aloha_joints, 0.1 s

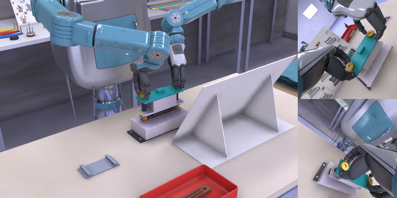R joints 92 14 -100 70 125 -94 -116, 419 -70 162, 0 1 -100, -98 18 0, 39, tips 16 19 124, 24 74 125, 7 74 125. L joints 97 35 -109 126 44 -66 83, 419 71 161, -1 0 -100, -93 37 1, 39, tips 15 -20 124, 23 -74 125, 7 -74 125. Torso joints 380. Base. Camera 1405 -694 713, -75 49 -44, 56 83 -3
[1.698, 0.609, -1.899, 2.200, 0.768, -1.156, 1.456, 0.41, 0.015, -0.020, 0.124, 0.023, -0.074, 0.125, 0.007, -0.074, 0.125, 1.600, 0.244, -1.751, 1.215, 2.183, -1.647, -2.031, 0.41, 0.016, 0.019, 0.124, 0.024, 0.074, 0.125, 0.007, 0.074, 0.125, 0.380, 0.000, 0.000, 0.000]

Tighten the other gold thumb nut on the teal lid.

[1.641, 0.437, -1.837, 2.156, 0.807, -1.567, 1.928, 0.41, 0.015, -0.020, 0.124, 0.023, -0.074, 0.125, 0.006, -0.074, 0.125, 1.621, 0.111, -1.798, 1.152, 2.069, -1.831, -2.407, 0.41, 0.015, 0.019, 0.124, 0.024, 0.074, 0.125, 0.007, 0.074, 0.125, 0.381, 0.000, 0.000, 0.000]
